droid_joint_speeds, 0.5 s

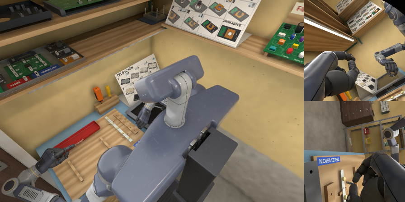R joints 73 30 -80 96 87 -93 -124, 379 -112 907, 36 48 -80, -67 73 14, 0, tips 18 36 107, 19 55 108, 7 44 64, -10 42 57, -22 42 52. L joints 65 50 -52 52 131 -115 -90, 425 306 1044, 2 -84 -54, -1 54 -84, 0, tips 33 -78 95, 28 -109 122, 5 -40 64, -10 -37 59, -22 -38 55. Torso joints 635. Base. Camera -147 290 1828, 49 -50 -72, -72 -70 -1

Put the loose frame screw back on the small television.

[0.83, -0.07, -0.35, -0.06, 0.17, -0.28, -0.87, 0.99, 0.000, 0.000, 0.000, 0.000, 0.000, 0.000, 0.000, 0.002, -0.002, 0.001, 0.002, -0.003, 0.000, 0.000, -0.002, 0.00, 0.00, 0.00, 0.00, 0.00, 0.00, 0.00, 1.00, 0.000, 0.000, 0.000, 0.000, 0.000, 0.000, 0.000, 0.000, 0.000, 0.000, 0.000, 0.000, 0.000, 0.000, 0.000, 0.000, 0.000, 0.000, 0.000]
